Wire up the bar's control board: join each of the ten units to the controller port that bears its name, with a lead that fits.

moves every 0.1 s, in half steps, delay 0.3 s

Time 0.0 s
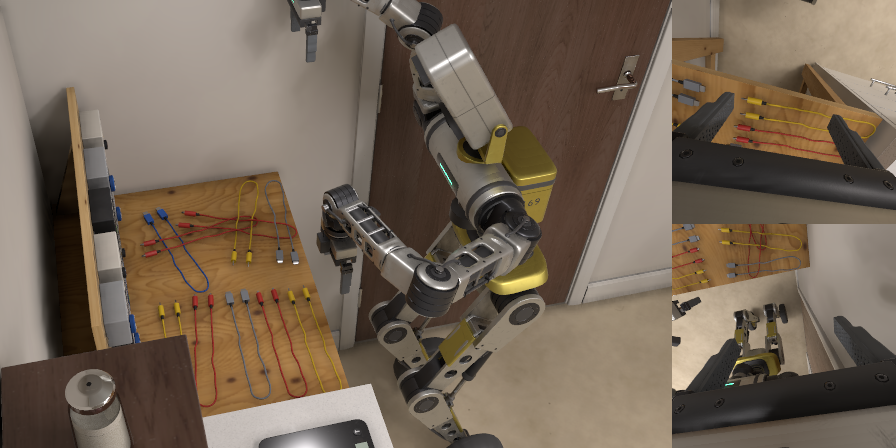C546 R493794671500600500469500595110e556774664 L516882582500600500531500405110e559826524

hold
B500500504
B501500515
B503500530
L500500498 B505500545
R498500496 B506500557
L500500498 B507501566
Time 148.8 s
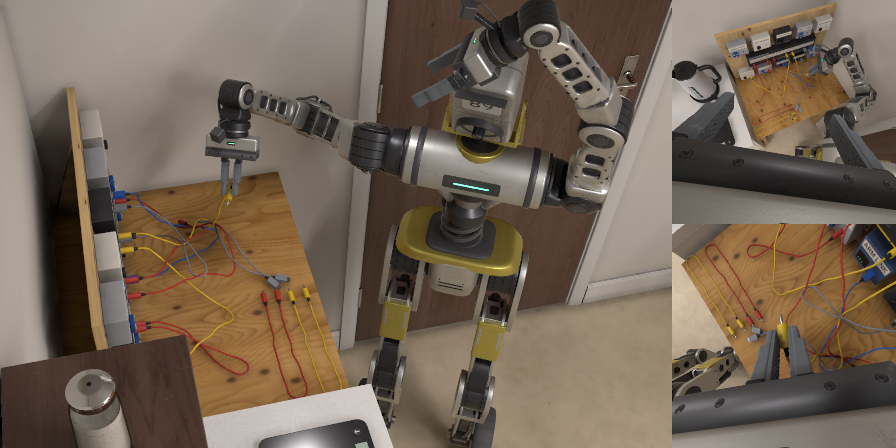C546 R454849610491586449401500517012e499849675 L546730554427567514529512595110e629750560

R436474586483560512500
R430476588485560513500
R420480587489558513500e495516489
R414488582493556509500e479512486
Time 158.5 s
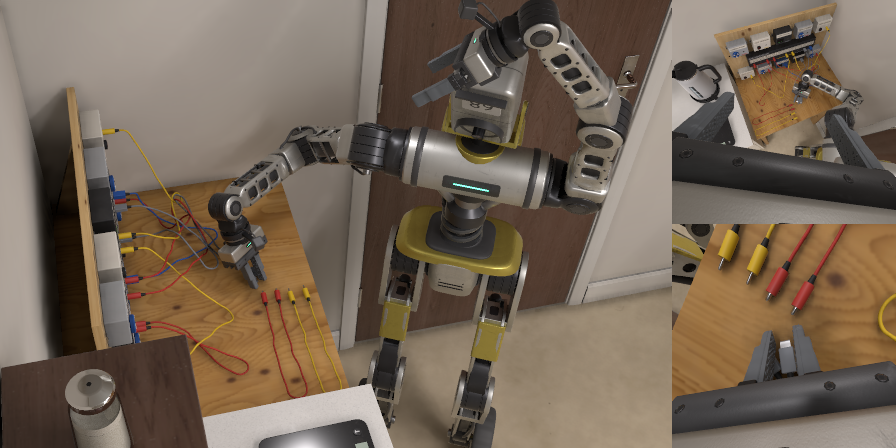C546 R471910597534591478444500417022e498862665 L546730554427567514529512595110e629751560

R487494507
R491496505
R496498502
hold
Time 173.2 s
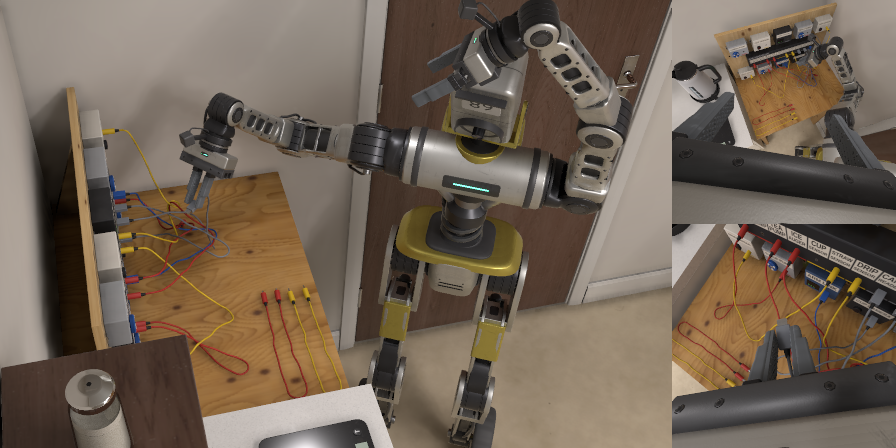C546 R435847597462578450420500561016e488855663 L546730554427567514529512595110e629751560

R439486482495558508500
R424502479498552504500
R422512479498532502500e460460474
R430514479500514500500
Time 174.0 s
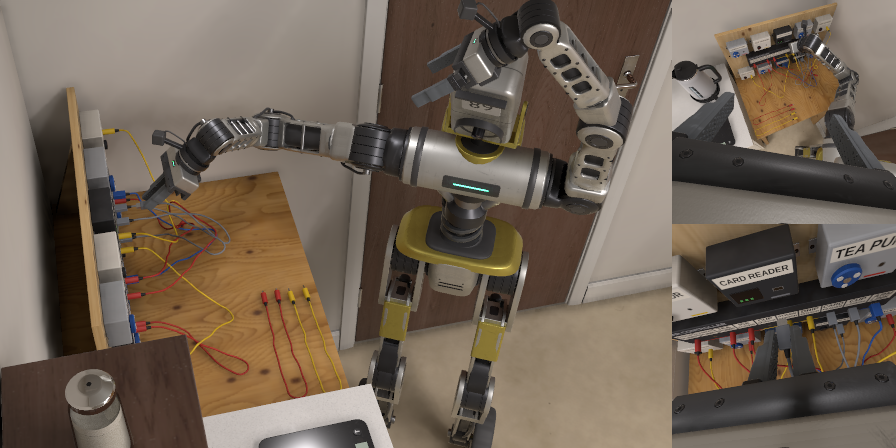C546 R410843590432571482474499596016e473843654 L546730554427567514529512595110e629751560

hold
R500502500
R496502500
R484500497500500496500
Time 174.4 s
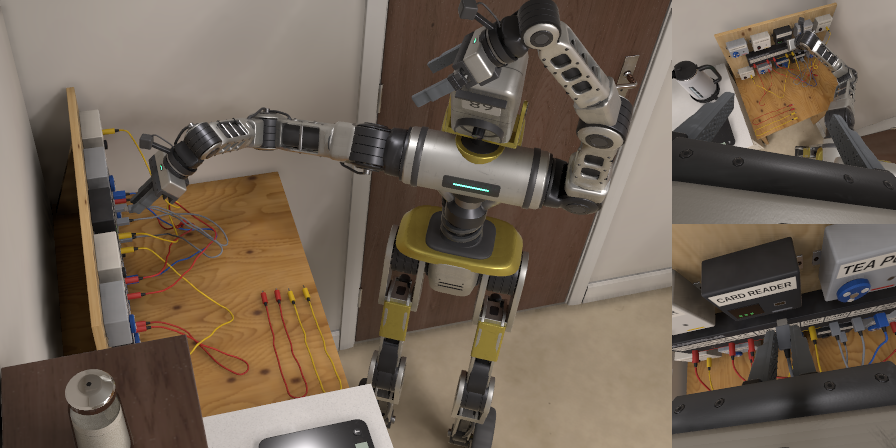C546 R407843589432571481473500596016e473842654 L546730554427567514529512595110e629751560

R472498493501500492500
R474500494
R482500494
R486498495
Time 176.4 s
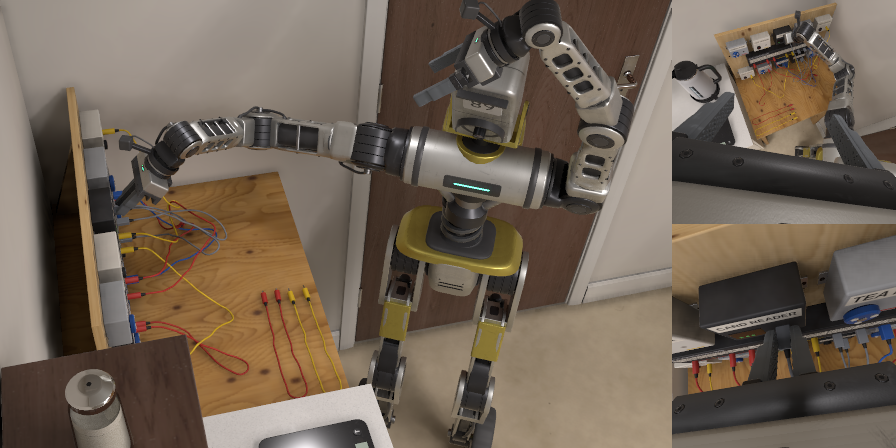C546 R400844587435574482473500596016e469838649 L546730554427566514529512595110e629751560

R500500500500500500510
hold
hold
hold
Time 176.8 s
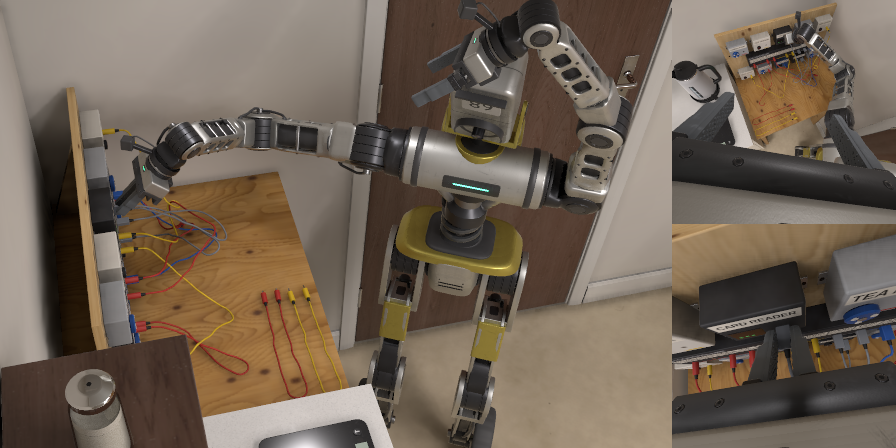C546 R400844587435573482473500596026e469839650 L546730554427567514529512595110e629751560

R510496503
R524488506
R541478512e509504513
R559468517e511506515
R576462529500502500500e513512513
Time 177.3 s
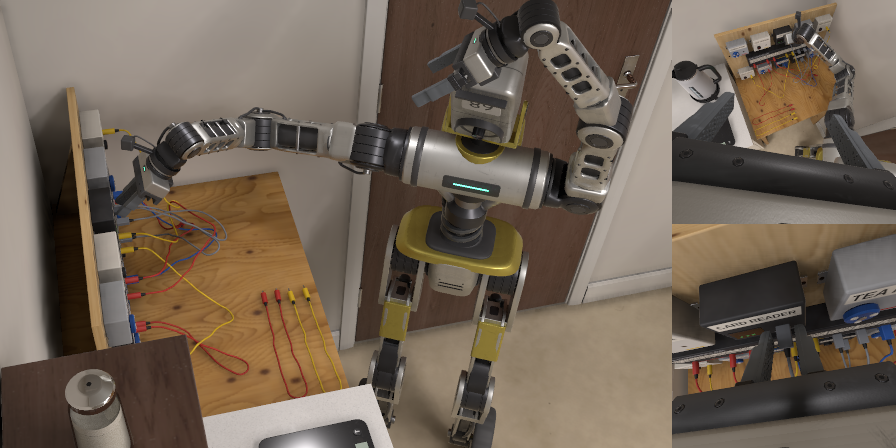C546 R401843587435573482473500596026e470839650 L546730554427567514529512595110e629751560

R589460540500506498500e515514515
R589472560500510496500
R579488582502516496500
R563506596503522494500e543524540
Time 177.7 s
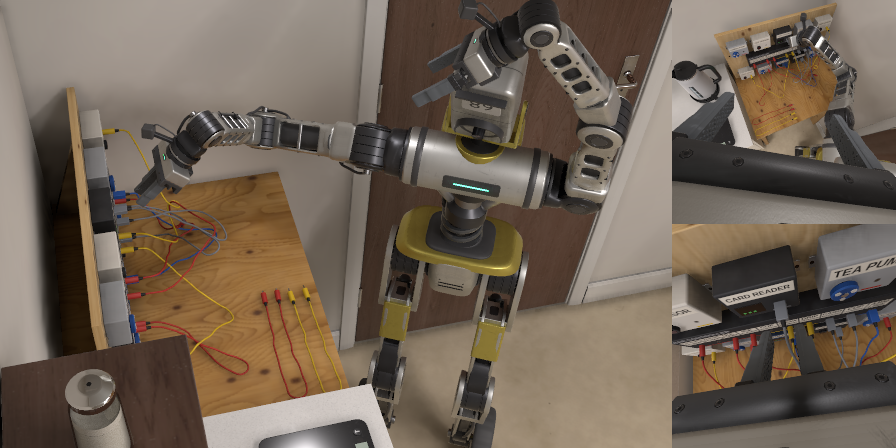C546 R412837591434573482474500596026e472841653 L546730554427567514529512595110e629751560

R551520605501526490500e559510562
R538532608499530488500e570506569
R530542609497536486500e575510559
R520552606493544483500e572518545
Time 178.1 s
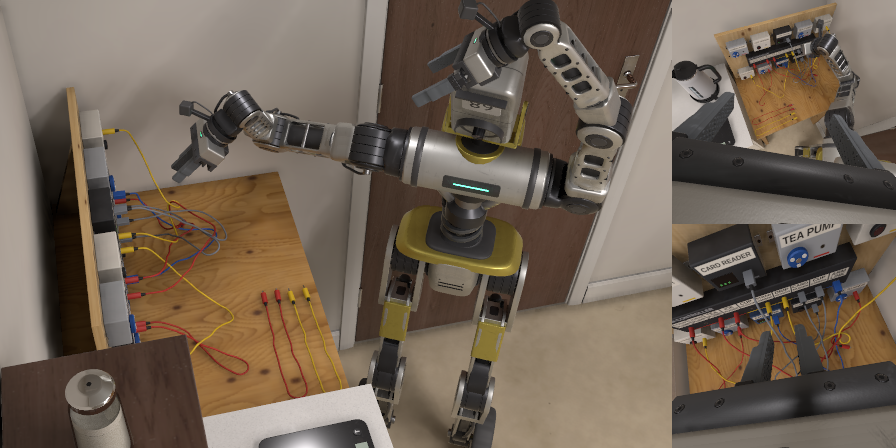C546 R429834607434575489484500599026e478847659 L546730554427567514529512595110e628751560

R509564601488550481500e564524528
R498572590484552478500e551530515
R489576575480554480500e534532501
R484578563475554484500e527532494
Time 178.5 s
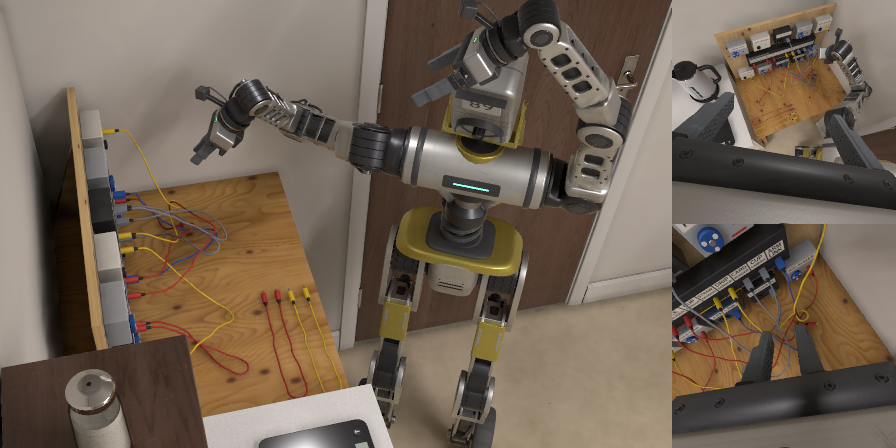C546 R436844632443582505515504599026e497851673 L546730554427567514529512595110e629750560

R481578552475554488500
R480578542475554492500
R481578530476554494500
R480578516476554498500
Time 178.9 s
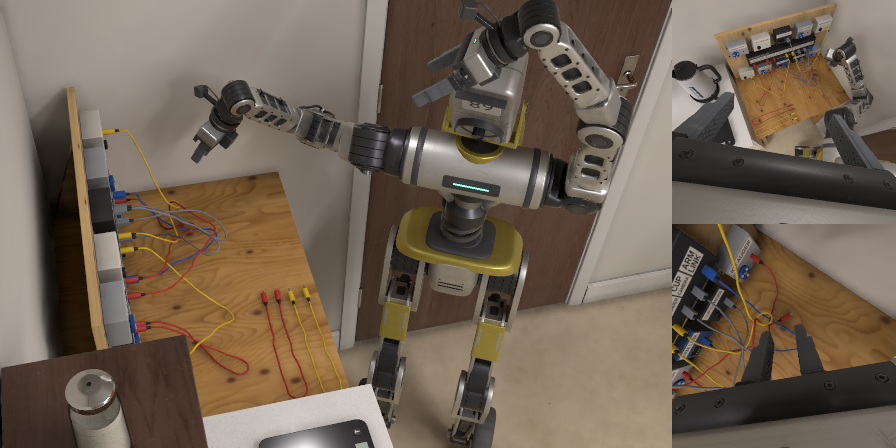C546 R434858646457589511549514586026e503856672 L546730554427567514529512595110e629751560

R478578502478554502500e513526485
R477582492482556504500e514524483
R477586484483556507500e509536469
R476582474485548507500
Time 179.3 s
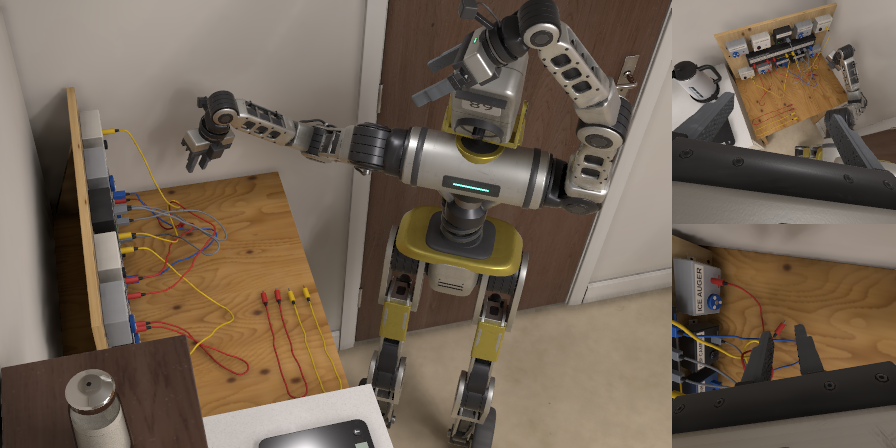C546 R429877653466593509582525552026e506865667 L546730554427567514529512595110e629751560

R479574468491534505500
R485556470498520504500
R490540479500510502500
R495522488
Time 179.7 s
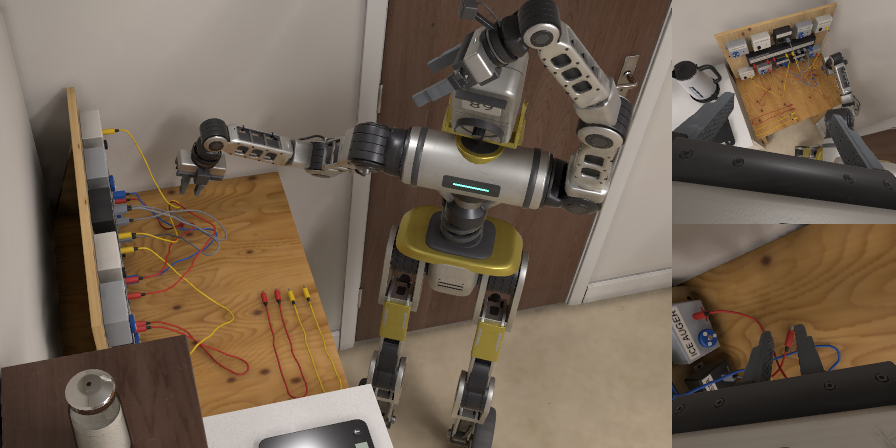C546 R425893650466593511593532518026e507871661 L546730554427567514529512595110e629751560

R499508494500502500500
hold
hold
hold
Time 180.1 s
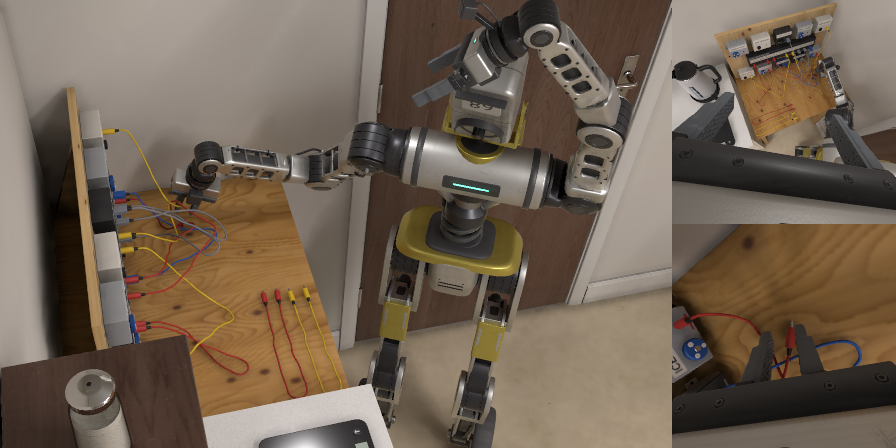C546 R422903645466593513594533509026e507875656 L546730554427567514529512595110e629751560

R498508496498498500497
R497516492
R497524490
R495526489
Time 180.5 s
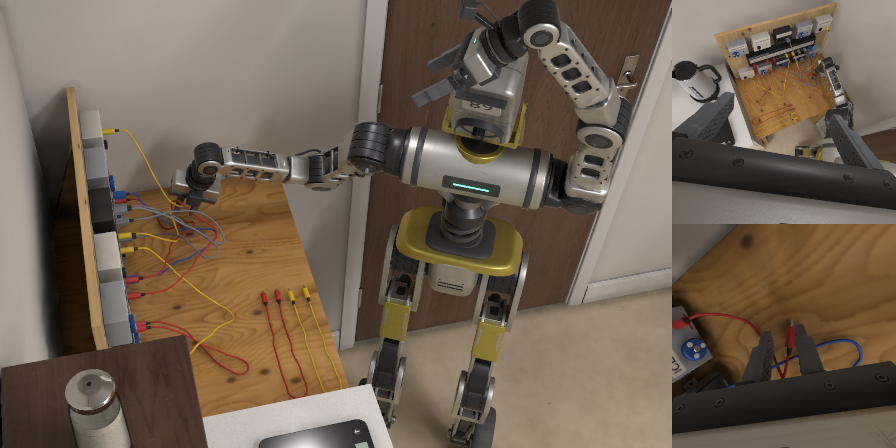C546 R422903645466593513594533508023e507875656 L546730554427567514529512595110e629751560

R495522491
R497516494
hold
hold
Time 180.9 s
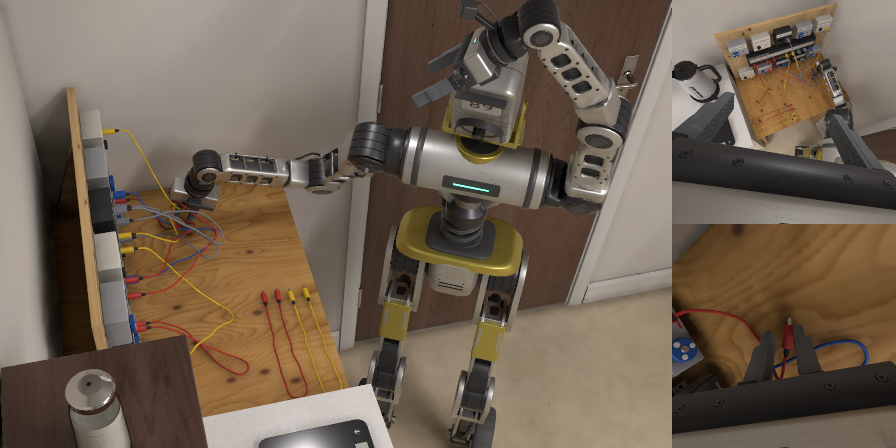C546 R421908643466593512594533509023e507877654 L546730554427567514529512595110e629751560

hold
R500500500500500500477
hold
hold
hold
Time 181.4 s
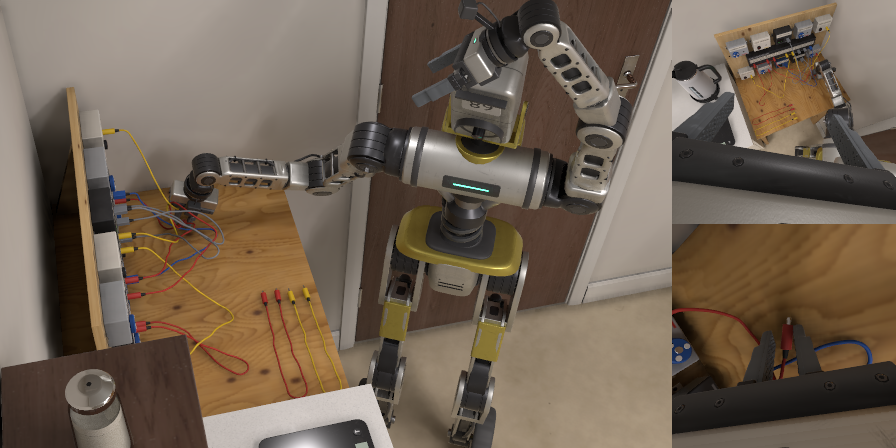C546 R421909642466593512594533509023e507877654 L546730554427567514529512595110e629751560

R502496500
R504486504
R505474512
R510458523500498498500e500484522
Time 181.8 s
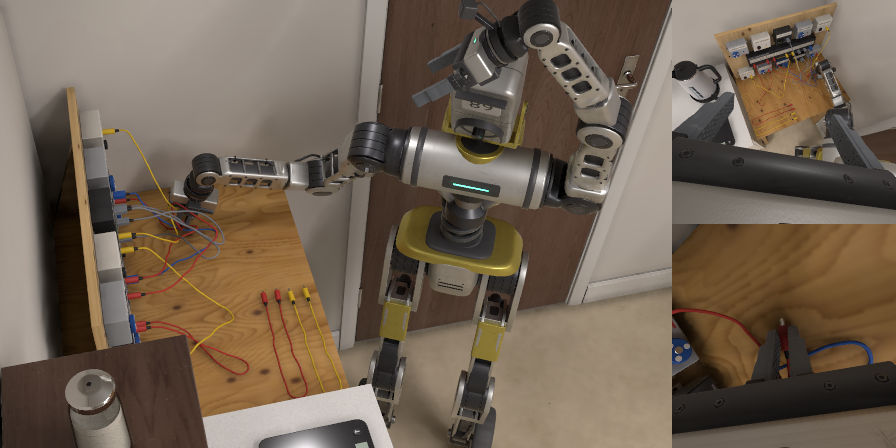C546 R421909642466593512594533509012e507877654 L546730554427567514529512595110e629751560

R517448530502492496500
R525442536507480493500
R529442539509468491500
R529448533511458489500
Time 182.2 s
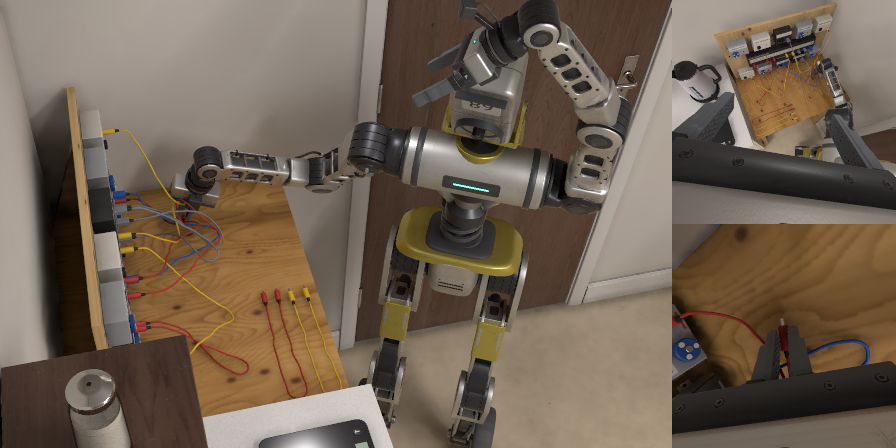C546 R423902646466593512594533510011e507874658 L546730554427567514529512595110e629751560

R528458523513452489500
R523462512515448491500
R521464508516446495500
R518462504518446498500e513464535
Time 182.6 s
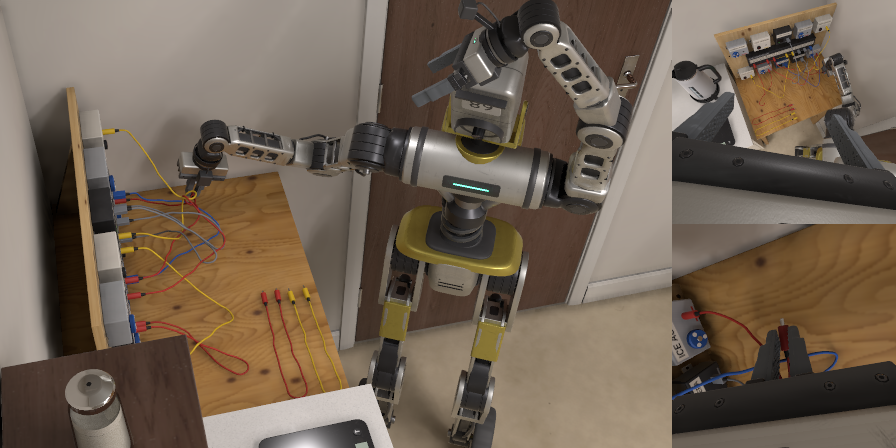C546 R428892652469595511591526531011e508869664 L546730554427567514529512595110e629751560

R514458497518448500500e509462533
R511454489518448502500
R508452483518446504500
R506450478518446506500
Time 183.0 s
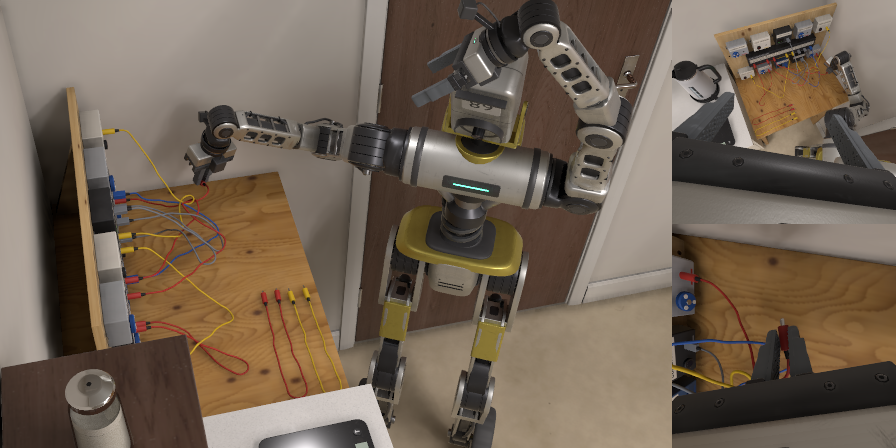C546 R433882654468594511569515570012e511860674 L546730554427567514529512595110e628751560

R504450476517450510500
R502456478513456509500e502494504
R502464482509464509500e499508494
R501474488507474507500e498508496
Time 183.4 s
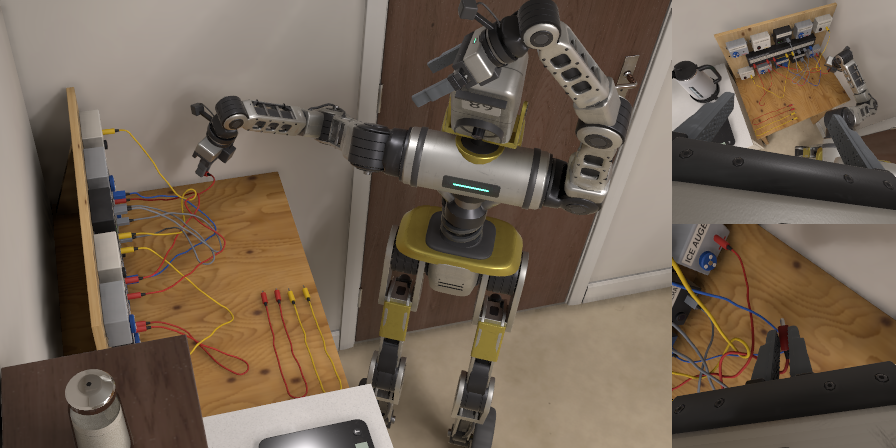C546 R434873651462592510541507591012e512855677 L546730554427567514529512595110e628751560

R501484494506484505500
hold
R500498498500498500500
hold
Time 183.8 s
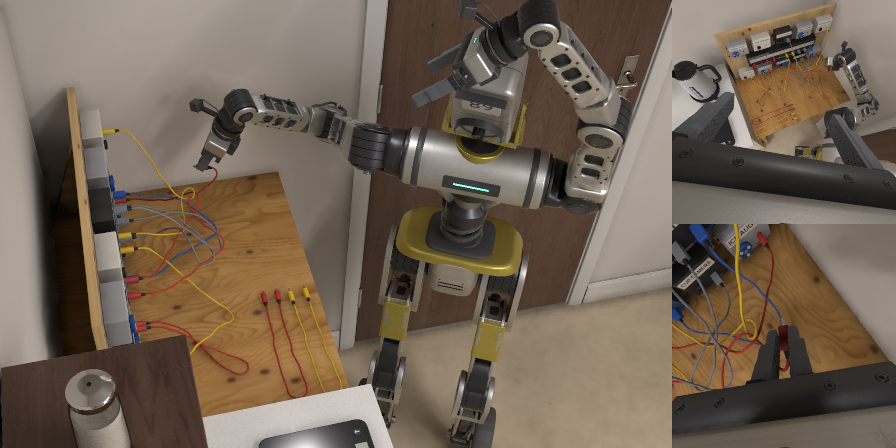C546 R435865647454589506515501599011e512855677 L546730554427567514529512595110e628751560

hold
hold
hold
hold
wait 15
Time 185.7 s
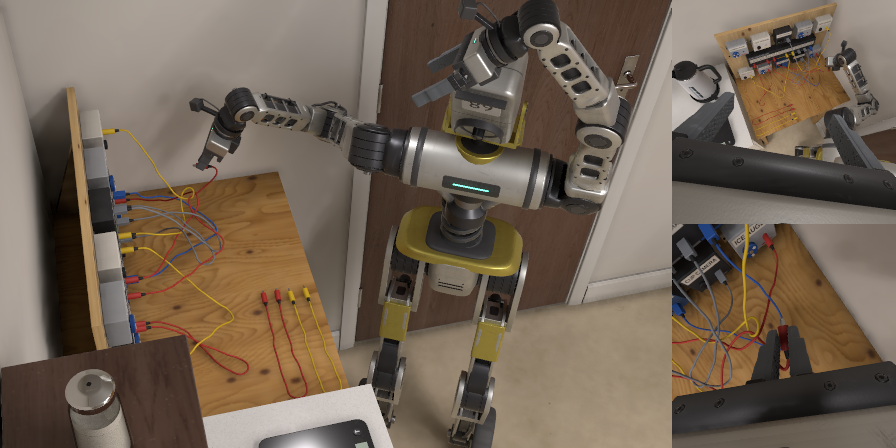C546 R435865647453588505511500599011e512855677 L546730554427567514529512595110e628751560

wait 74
R499490494500496502500
R495478484499494506500
R490462473501490508500
R487450465501486510500
R482442458501482512500
R472438451501480514500
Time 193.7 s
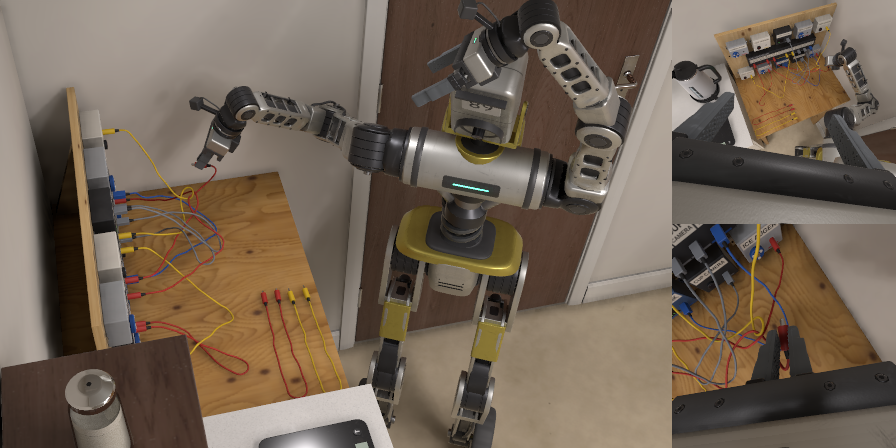C546 R434860644450586503507500600011e509854677 L546730554427567514529512595110e628751560

R458442450501478510500
R446452453500476504500
R434466458498476500500e431482464
R427478461500478496500e432484458
